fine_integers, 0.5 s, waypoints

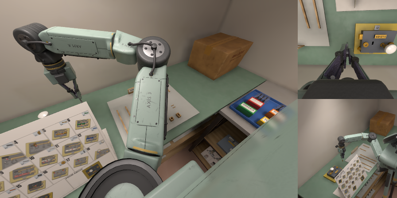R 706 79 175, -1 0 -100, 0 100 0, 4. Base. Head -30 48. Camera 224 -39 540, 58 -34 -74, -50 -87 0
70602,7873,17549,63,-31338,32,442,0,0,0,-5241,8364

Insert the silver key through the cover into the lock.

71818,19128,16237,192,-31389,-86,4,-9,5,0,-5238,8363
